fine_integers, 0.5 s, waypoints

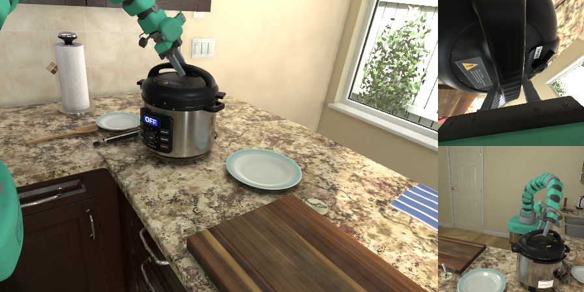R 686 209 311, 52 -18 -84, 62 75 22, 41. Camera 168 -723 576, 54 71 -46, 82 -56 9
68621,20871,31093,9397,23836,263,4092

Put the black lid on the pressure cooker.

68695,21077,31156,6828,24593,945,0
